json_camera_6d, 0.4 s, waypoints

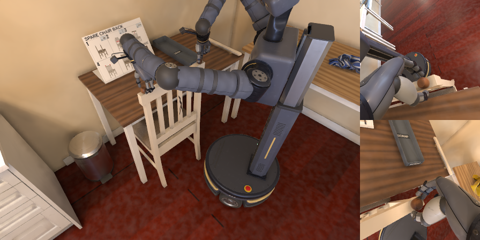R 110 -344 1220, -1 80 60, 18 -59 79, 37, tips 15 20 124, 24 73 125, 6 73 125, -10 40 66, -21 39 59. L -177 -155 1055, -14 57 81, -78 -57 27, 37, tips 15 -21 124, 23 -73 125, 6 -73 125, -10 -41 66, -21 -39 60. Base. Camera 1641, -2 -67 -74
{"right": {"position": [0.110, -0.344, 1.220], "rotation": [-0.984, -0.116, 0.137, 0.179, -0.587, 0.790], "gripper": 0.037, "thumb": [0.015, 0.020, 0.124], "index": [0.024, 0.073, 0.125], "middle": [0.006, 0.073, 0.125], "ring": [-0.010, 0.040, 0.066], "little": [-0.021, 0.039, 0.059]}, "left": {"position": [-0.177, -0.155, 1.055], "rotation": [-0.611, 0.594, -0.523, -0.780, -0.565, 0.269], "gripper": 0.037, "thumb": [0.015, -0.021, 0.124], "index": [0.023, -0.073, 0.125], "middle": [0.006, -0.073, 0.125], "ring": [-0.010, -0.041, 0.066], "little": [-0.021, -0.039, 0.060]}, "base": [0.000, 0.000, 0.000]}

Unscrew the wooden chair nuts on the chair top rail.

{"right": {"position": [0.109, -0.343, 1.220], "rotation": [-0.986, -0.106, 0.126, 0.164, -0.580, 0.798], "gripper": 0.015, "thumb": [0.015, 0.032, 0.124], "index": [0.024, 0.061, 0.125], "middle": [0.006, 0.061, 0.125], "ring": [-0.010, 0.039, 0.066], "little": [-0.021, 0.039, 0.059]}, "left": {"position": [-0.177, -0.155, 1.056], "rotation": [-0.599, 0.600, -0.530, -0.789, -0.556, 0.262], "gripper": 0.015, "thumb": [0.015, -0.032, 0.124], "index": [0.023, -0.061, 0.125], "middle": [0.006, -0.061, 0.125], "ring": [-0.010, -0.041, 0.066], "little": [-0.021, -0.039, 0.060]}, "base": [0.000, 0.000, 0.000]}
